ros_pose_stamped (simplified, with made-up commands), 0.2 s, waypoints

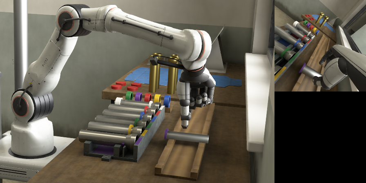R 612 -37 85, 1 3 -100, 2 100 3, 35, tips 22 28 177, 21 106 178, 9 62 105, -14 57 94, -31 55 84. Camera 750 -1450 495, -20 95 -23, 97 22 5
pose: {position: {x: 0.6121, y: -0.0369, z: 0.0850}, orientation: {x: 0.009, y: 1.000, z: 0.017, w: 0.004}}
gripper: {position: 0.0345}
thumb: {thumb_x: 0.0216, thumb_y: 0.0281, thumb_z: 0.1768}
index: {index_x: 0.0215, index_y: 0.1056, index_z: 0.1779}
middle: {middle_x: 0.0091, middle_y: 0.0622, middle_z: 0.1054}
ring: {ring_x: -0.0140, ring_y: 0.0571, ring_z: 0.0936}
little: {little_x: -0.0305, little_y: 0.0554, little_z: 0.0844}

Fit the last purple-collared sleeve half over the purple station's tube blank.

pose: {position: {x: 0.6128, y: -0.0368, z: 0.0611}, orientation: {x: -0.004, y: 1.000, z: 0.018, w: -0.001}}
thumb: {thumb_x: 0.0217, thumb_y: 0.0278, thumb_z: 0.1768}
index: {index_x: 0.0214, index_y: 0.1056, index_z: 0.1778}
middle: {middle_x: 0.0090, middle_y: 0.0622, middle_z: 0.1055}
ring: {ring_x: -0.0141, ring_y: 0.0575, ring_z: 0.0933}
little: {little_x: -0.0300, little_y: 0.0556, little_z: 0.0838}
